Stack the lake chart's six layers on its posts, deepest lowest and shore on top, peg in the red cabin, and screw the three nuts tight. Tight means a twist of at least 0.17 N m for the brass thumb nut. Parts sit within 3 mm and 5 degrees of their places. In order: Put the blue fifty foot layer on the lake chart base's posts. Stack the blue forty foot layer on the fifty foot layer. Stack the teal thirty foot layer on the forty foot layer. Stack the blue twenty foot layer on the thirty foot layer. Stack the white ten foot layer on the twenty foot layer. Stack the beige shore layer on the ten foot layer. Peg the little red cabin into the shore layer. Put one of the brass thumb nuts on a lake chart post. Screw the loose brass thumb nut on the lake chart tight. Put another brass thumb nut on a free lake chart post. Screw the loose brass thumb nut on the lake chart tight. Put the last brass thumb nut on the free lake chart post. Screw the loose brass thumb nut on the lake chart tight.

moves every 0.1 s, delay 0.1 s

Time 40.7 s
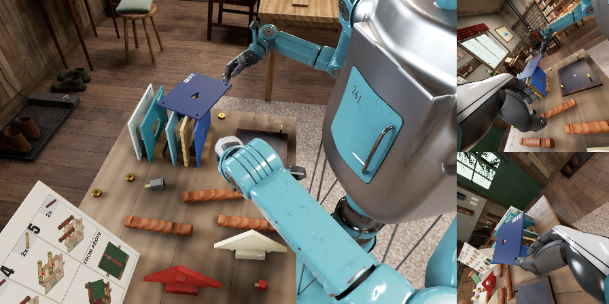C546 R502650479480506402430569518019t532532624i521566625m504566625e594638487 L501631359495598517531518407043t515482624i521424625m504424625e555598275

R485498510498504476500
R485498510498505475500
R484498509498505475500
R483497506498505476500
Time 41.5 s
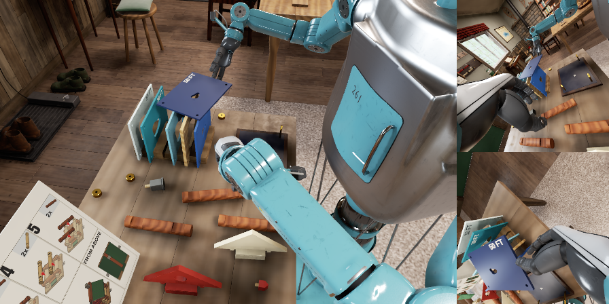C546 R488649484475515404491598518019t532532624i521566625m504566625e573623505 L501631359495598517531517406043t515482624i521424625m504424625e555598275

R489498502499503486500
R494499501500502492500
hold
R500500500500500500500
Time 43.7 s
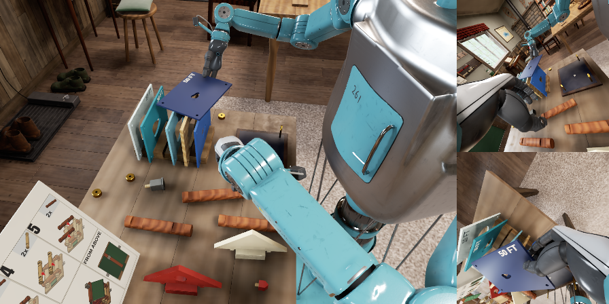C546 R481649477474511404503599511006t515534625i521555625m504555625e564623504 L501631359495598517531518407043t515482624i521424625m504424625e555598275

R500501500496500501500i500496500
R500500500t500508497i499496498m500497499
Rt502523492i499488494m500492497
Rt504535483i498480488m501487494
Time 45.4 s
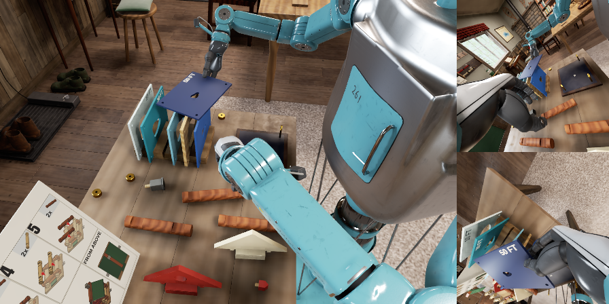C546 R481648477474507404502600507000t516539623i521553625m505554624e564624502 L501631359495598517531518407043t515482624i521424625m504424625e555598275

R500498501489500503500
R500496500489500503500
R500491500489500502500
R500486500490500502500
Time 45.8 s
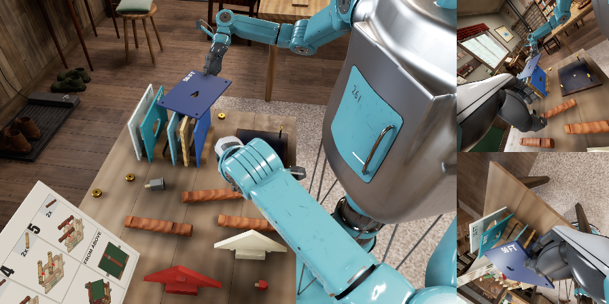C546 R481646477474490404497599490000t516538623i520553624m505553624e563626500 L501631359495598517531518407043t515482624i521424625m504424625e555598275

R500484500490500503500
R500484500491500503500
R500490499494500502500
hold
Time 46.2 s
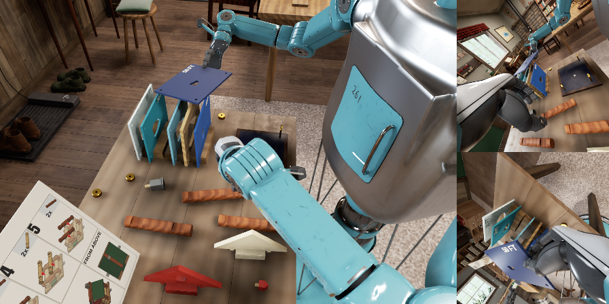C546 R481639478474476406493597477000t517538623i520553624m505553624e562627499 L501631359495598517531518407043t515482624i521424625m504424625e555598275

R500500500499500500500
hold
hold
hold
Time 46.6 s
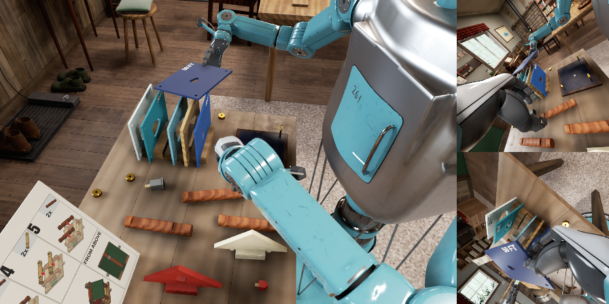C546 R481639478474475407493597476000t517538623i520553624m505553624e562627499 L501631359495598517531518407043t515482624i521424625m504424625e555598275

hold
R511500493501497500500
R524500484503495500500
R533500478505493501500
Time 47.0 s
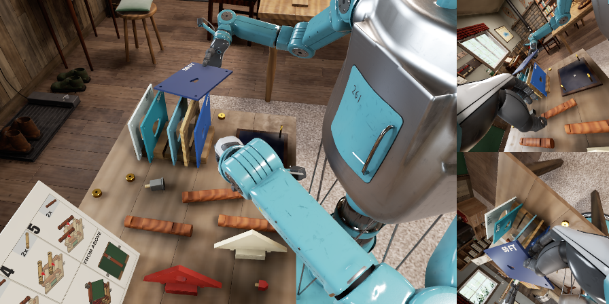C546 R484639475477477406494597478000t517538623i520553624m505553624e567628499 L500631359495598517531517406043t515482624i521424625m504424625e555598275

R537500475505491501500
R539501473505490501500
R540503473505490501500
R539507474505490501500
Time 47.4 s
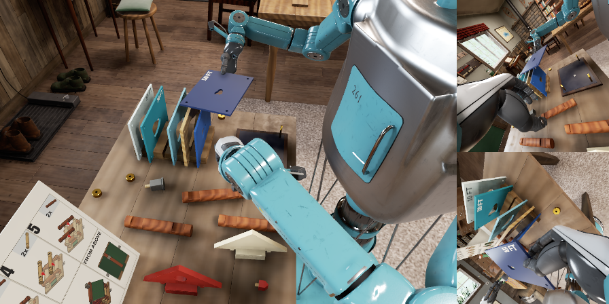C546 R501640464489485402495599485000t517538623i520553624m505552624e580630498 L501631359495598517531518407043t515482624i521424625m504424625e555598275

R537511474505490501500
R534518476505491501500
R530524480504493501500
R523527485503494501500
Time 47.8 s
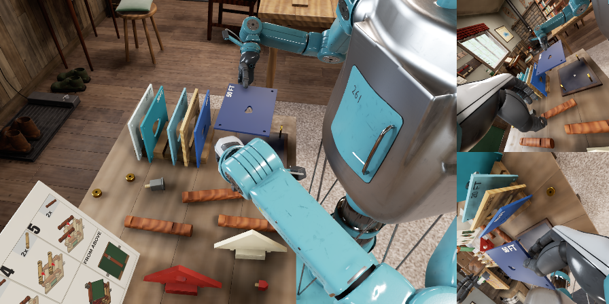C546 R518648452503494400495600494000t517538623i520553624m505552624e591632496 L501631359495598517531518407043t515482624i521424625m504424625e555598275

R516528489502495500500
R509527493e506507491
R505522497e503506491
R502512499
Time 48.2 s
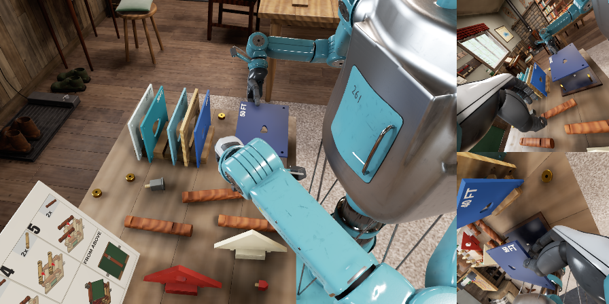C546 R523659449508495400495600495000t517538623i520553624m505552624e594634492 L501631359495598517531517406043t515482624i521424625m504424625e555598275

R500504500
hold
hold
hold
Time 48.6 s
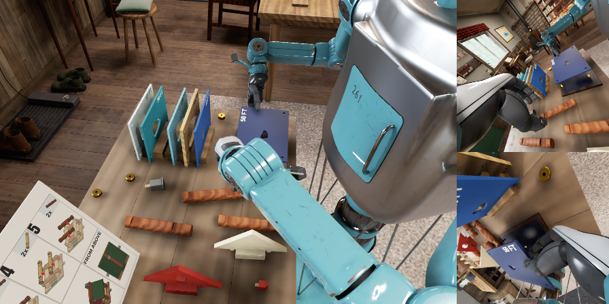C546 R523660449508496400495600495000t517538623i520553624m505552624e594634492 L501631359495598517531518407043t515482624i521424625m504424625e555598275

hold
hold
R500506500
R500512500499500501500
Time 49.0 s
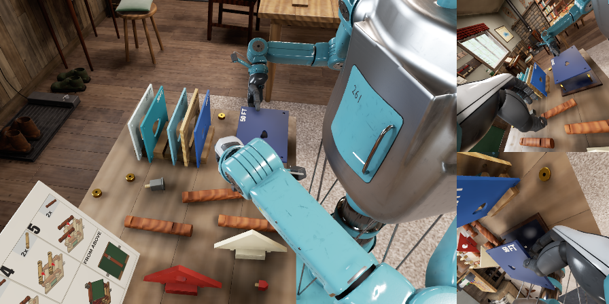C546 R523661449508496400495600495000t517538623i520553624m505552624e594634492 L501631359495598517531518407043t515482624i521424625m504424625e555598275

R500514500
R501513500499500501500
R501508500
hold
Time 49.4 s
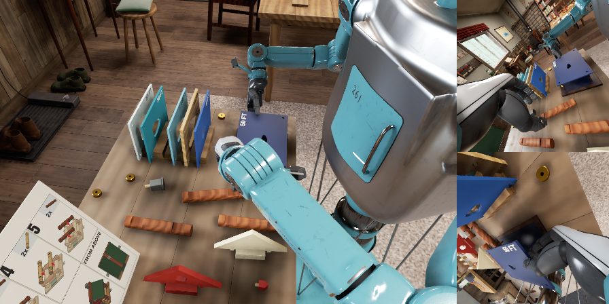C546 R523666449508495400494600494000t517538623i520553624m505552624e594635490 L501631359495598517531518407043t515482624i521424625m504424625e555598275

hold
hold
hold
hold
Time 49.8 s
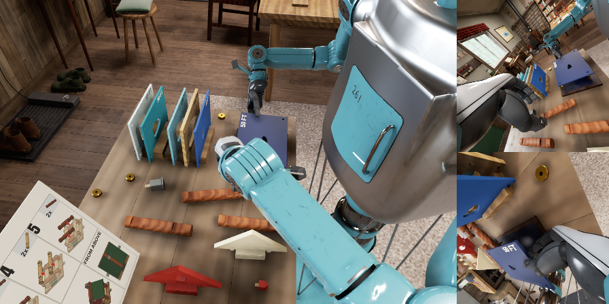C546 R523666449508495400494600494000t517538623i520553624m505552624e594635490 L501631359495598517531518407043t515482624i521424625m504424625e555598275

hold
R499503500499501500500
R499507500498501500500
R499509500
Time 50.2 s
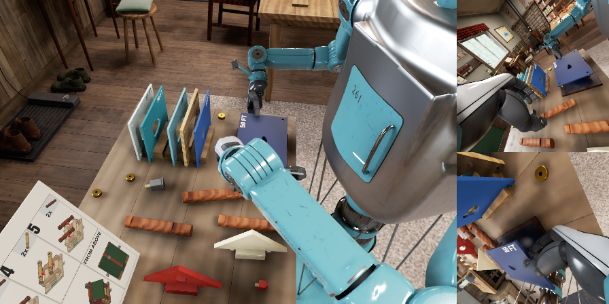C546 R523668449507494400494600493000t517538623i520553624m505552624e594636489 L501631359495598517531518407043t515482624i521424625m504424625e555598275

R500508500
R500505500
hold
hold
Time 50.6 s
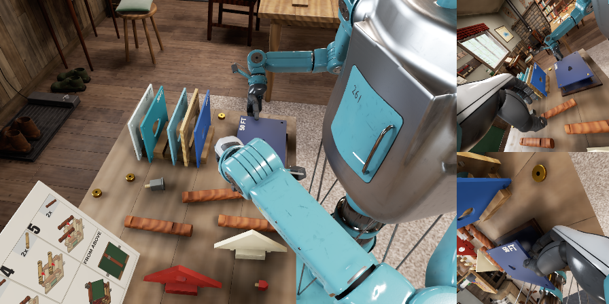C546 R523670449507493400494600493000t517538623i520553624m505552624e593636489 L501631359495598517531518407043t515482624i521424625m504424625e555598275

hold
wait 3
R500501500 L502504504498508504500
L505509508495517508500
R500501500 L507514512493525512500
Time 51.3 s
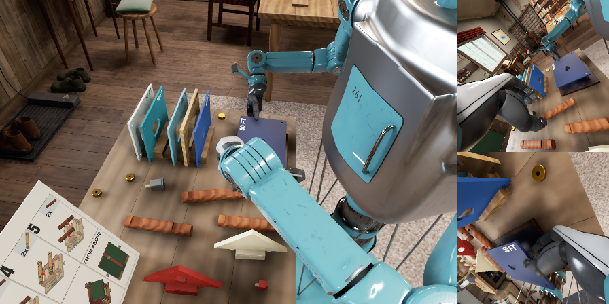C546 R523670449507493400494600493000t517538623i520553624m505552624e593636489 L502633361489599513513515402043t515482624i521424625m504424625e554598276

R501502500 L509518515491531515500
L511522518489538518500
R500501500 L512525521488544521500
R500501500 L513526521487546522500e481501523
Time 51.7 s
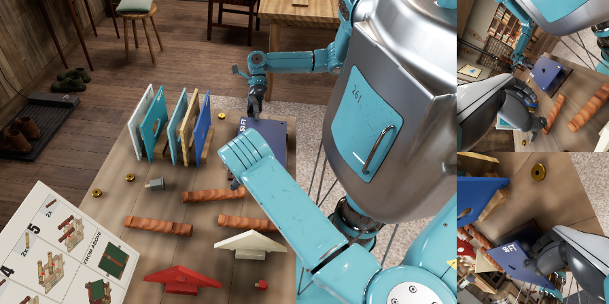C546 R523671449507493400494600493000t517538623i520553624m505552624e593637489 L506643369468594511454495411043t515482624i521424625m504424625e548601284

R500502500 L513526521487547522500e482499523
L513526520487547523500e483500525
R500501500 L513527520487547523500e485500525
R500501500 L512527519486547523500
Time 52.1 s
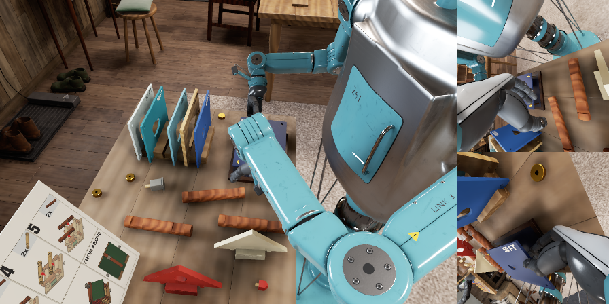C546 R523672449507493400494600493000t517538623i520553624m505552624e593637489 L510653377450584521418463456043t515482624i521424625m504424625e541601295

R500502499 L511526519487547522500
L511526519487546522500
R500501500 L510525518488544521500
R500501500 L509522517489538518500
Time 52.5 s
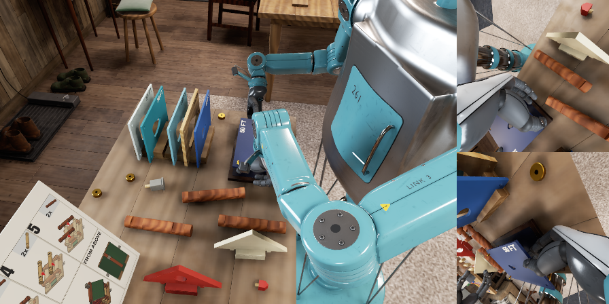C546 R523672449507493400494600493000t517538623i520553624m505552623e593637488 L515664386446572543429434523043t515482624i521424625m504424625e536601306

R500501500 L507520516491532515500
R500501500 L506519520494522511500
R500501500 L506518526497512506500
R501502500 L505513527498505502500
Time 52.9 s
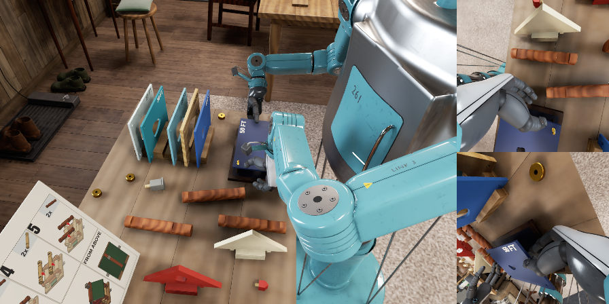C546 R523673449507493400494600493000t517538623i520553624m505552623e593637488 L518673395452568555454427550043t515482624i521424625m504424625e534603316

L504506524
L503501514500500500500
hold
hold
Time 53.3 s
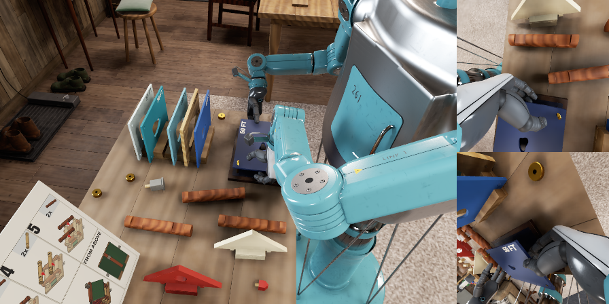C546 R523673449507493400494600493000t517538623i520553624m505552623e593637488 L519674402452569555455427552043t515482624i521424625m504424625e534605323

hold
R500500498508501501500t504526488i499482491m500493496 L499501500
R499500497516501501500t501509497i500494498m500497499 L499502500
R500500497520501501500t500499500i500501500m500501500 L500502500
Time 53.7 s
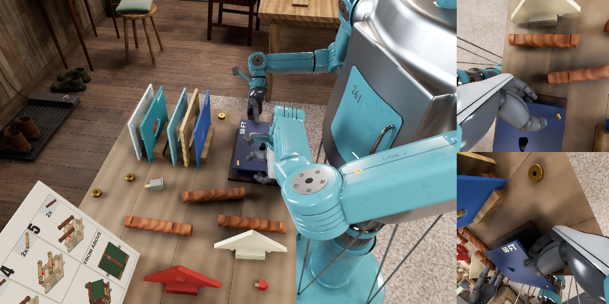C546 R523674449506505400493600505000t517537624i521553624m505552623e595636490 L519674402452568555455427552043t515482624i521424625m504424625e534605323

R500502497521502501500t500499500i499501500m500501500 L501502500
R501502498521502502500t500498500i499502500m500502500 L500502500
R501503499522502502500t500498500i500502500m500502500 L500502500
R501503498522501501500i500502500 L500502500
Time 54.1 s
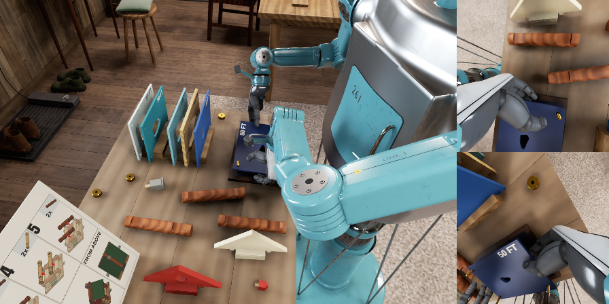C546 R523676448503536407491593536006t517535624i520556625m505555624e597633492 L519675402452568555455427552043t515482624i521424625m504424625e534606323

R500503499521501501500i500502499m500501499e497500501 L500502500
R500503499520502502500 L500502500
R501503499518502502500 L500502499
R501501504513501501500 L500502495
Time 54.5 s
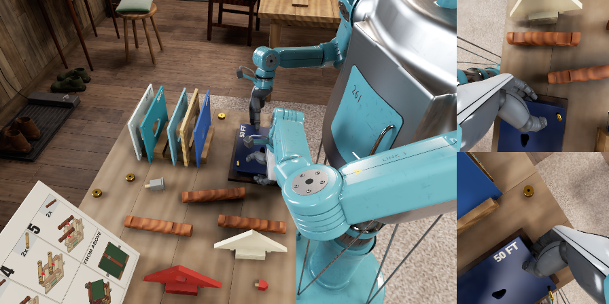C546 R523679448500562422491578562009t517533624i520558624m505557624e596633493 L519676402452568555455427551043t515482624i521424625m504424625e534606323

R501500510506500500500t500500499i500499500m500499500 L499500490
R502500514t499503499i501502501m499502501 L498494486
R502498516t499507499i501500500m499501501 L498488484501499500500
R502491521500499501500t500510498i500497499m499500500 L496477479502495498500
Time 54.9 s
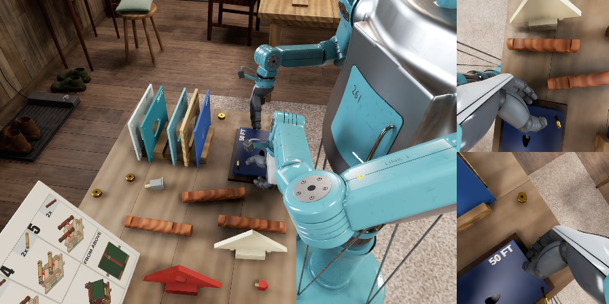C546 R524678455500566425491574566007t516537623i521559624m505558624e597631495 L518673395451568555454427550043t515482624i521424625m504424625e534604318

R500485525500499504500t500510497i500495498m500498499 L494469475503489494500
R492483522498496512500t499495502i500502502m500502501 L493471477506478489500
R482483518497493521500i500504502 L493477482509468485500
R477484514497492526500t499491503i500504502 L492479485510464482500
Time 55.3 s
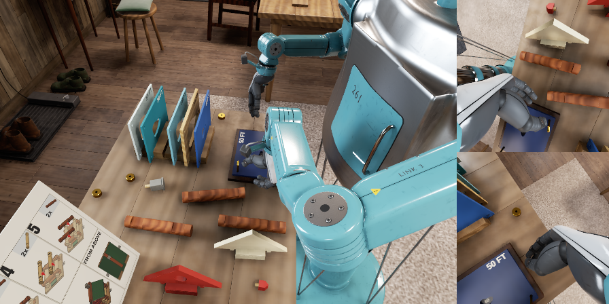C546 R520671463493564424474573563007t515537624i521559625m505559625e603627497 L515662387446571545432432527043t515482624i521424625m504424625e535600306

R475486511497492528500 L491480485510462481500
R475486510496492528500 L491480484511462481500
R474486509496492528500 L490480484511462482500
R474488508496492528500 L490480484511462482500e510499479
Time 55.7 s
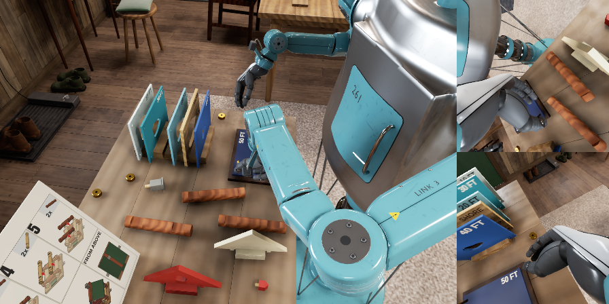C546 R507664468477552418435554553011t515533625i521560626m504560625e608627493 L511652378449583524416458465043t515482624i521424625m504424625e539601297

R473490508496492529500 L490481484510462482500
R473493506496492529500 L489480484510462482500
R473497504496492528500 L489480483511461481500
R472502500496492528500 L489480482511461481500
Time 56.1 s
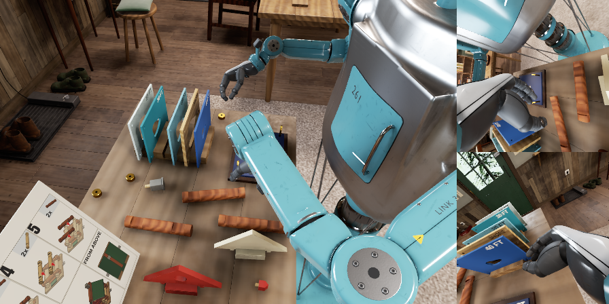C546 R495661470469536412412525541012t515533625i521560626m504560625e604633489 L507644370464593512444488418043t515482624i521424625m504424625e544601288

R473505497497492527500 L489481483511462482500
R477506496498494523500 L489481483511462482500e515496480
R482505496498495518500 L489481482511462482500
R490503497499497510500 L490482483510465484500
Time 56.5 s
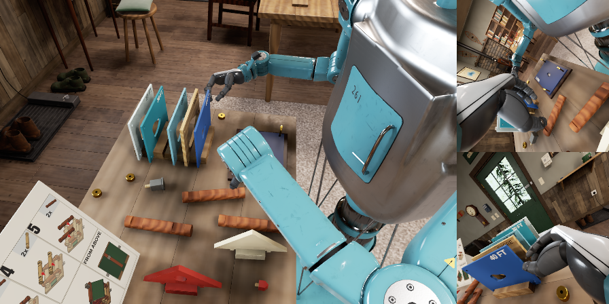C546 R487663469468523408406499533012t515533625i521560626m504560625e591643479 L503637364482598511490509401043t515482624i521424625m504424625e551600280

L492485486509470485500
L494489489507477488500
L495492492504484492500
R500500500 L497496496502491496500
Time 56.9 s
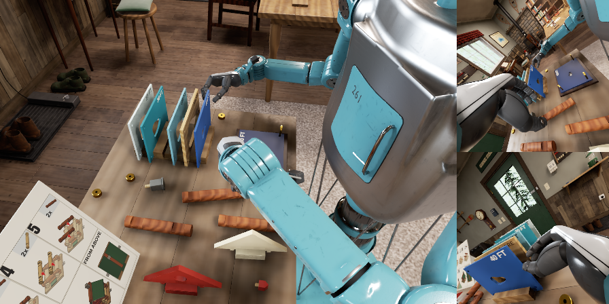C546 R486663468468522408405496532012t515533625i521560626m504560625e589643478 L501631359495598517528518406043t515482624i521424625m504424625e555599275

hold
hold
hold
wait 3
R498500490500499501500
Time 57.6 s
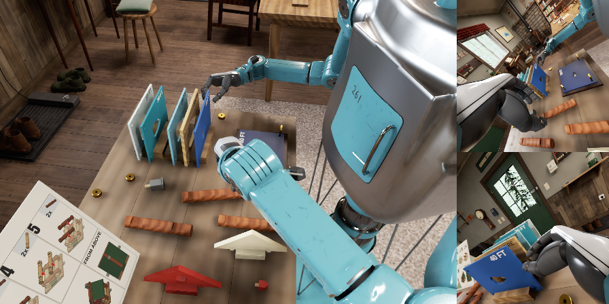C546 R486663468468522408405497532012t515533625i521560626m504560625e589643478 L500631359495598517531518407043t515482624i521424625m504424625e555599275

R497500481
R497500479 L500500499
R498500482
R499500489
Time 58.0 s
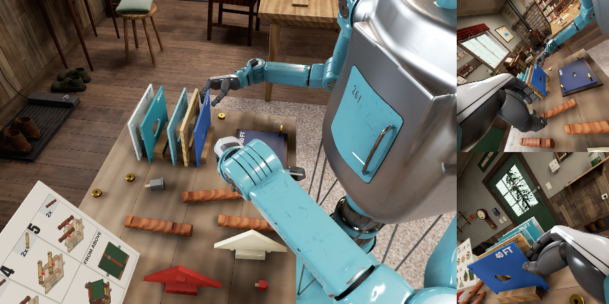C546 R485663461468522408405496531012t515533625i521560626m504560625e590645475 L500631359495598517531518407043t515482624i521424625m504424625e555599275

hold
hold
hold
R500500501500499499500t500506500i500494500m500495500
R499500501500497499500
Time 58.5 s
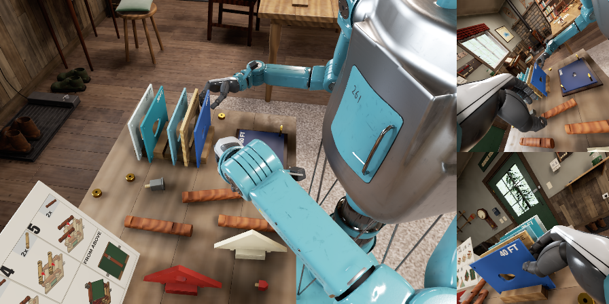C546 R484663460469522408405496531011t515533625i521560626m504560625e590645475 L500631359495598517531518407043t515482624i521424625m504424625e555599275

R499500500500496499500t500506500i500494500m500495500
R499500500500496499500t500503500i500495500m500494500
R499500500500497499500t501509497i500493498m500497499
R499500500500497499500t503524490i499484493m500493496
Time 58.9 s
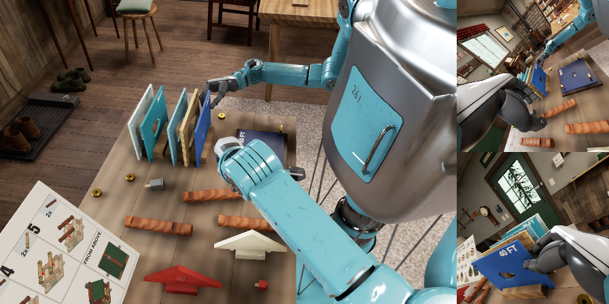C546 R484663460474522406404497526003t515537625i521555627m504555626e587644477 L500631359495598517531518407043t515482624i521424625m504424625e555599275

R500500500500497499500t505537480i498477487m500489493
R500500501500497499500t505539478i498475486m500488493
Rt505539478i497474485m501486492
hold
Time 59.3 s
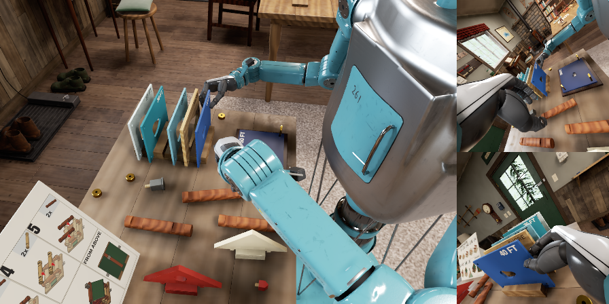C546 R484663460478523405402499522000t515540624i521554626m503555625e586643479 L500631359495598517531518407043t515482624i521424625m504424625e555599275

R500500500t506538479
Rm501487493
Rt507538479i497474486
hold
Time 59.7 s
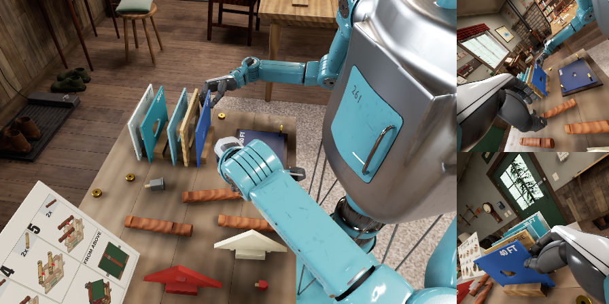C546 R484663460478523405402499522000t515539624i521553625m506554625e586643479 L500631359495598517531518407043t515482624i521424625m504424625e555599275

hold
hold
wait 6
R499485500509500498500
R499468499520499497500
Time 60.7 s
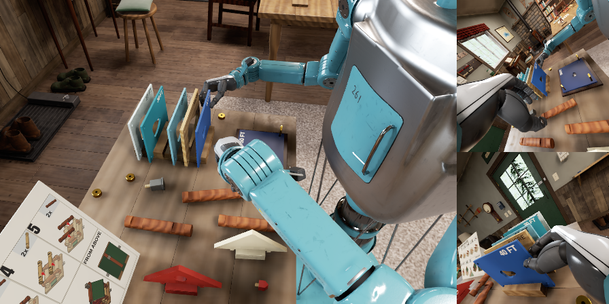C546 R484661460479528406402499522000t516539624i522553626m507554625e587642481 L500631359495598517531518407043t515482624i521424625m504424625e555599275

R500457498528499496500
R500453496531500496500e499465547
R500454494533499496500e486467540
R499456495533500496500
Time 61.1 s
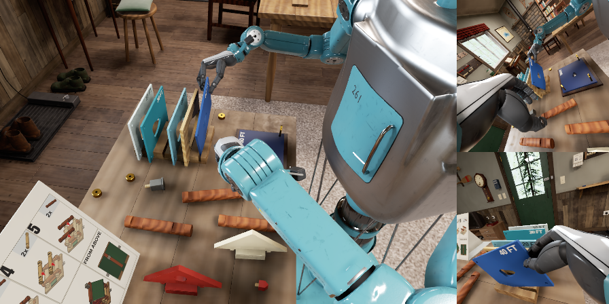C546 R484643459483568428402496519000t516539624i522553626m507554625e586628500 L500631359495598517531518407043t515482624i521424625m504424625e555599275

R499453496529500496500 L500500500
R499449497523501496500
R503449498509503492500
R508456499495505486500
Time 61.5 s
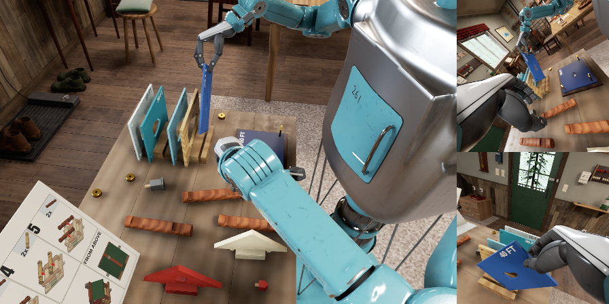C546 R485623459489588454402498520000t516539624i522553626m507554625e570613512 L500631359495598517531518407043t515482624i521424625m504424625e555599275

R513480499484509478500
R517504499477513471500
R519517498475514468500
R521520497475514467500
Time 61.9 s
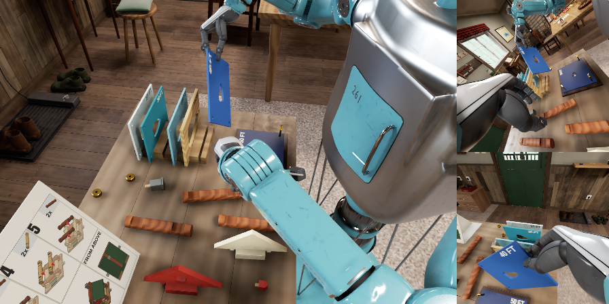C546 R492620457510570430415542530000t516539624i522553626m507554625e567610513 L500631359495598517531518407043t515482624i521424625m504424625e555599275

R524525496475514467500
R527532495475514468500
R530538494475514468500
R533542494476514468500
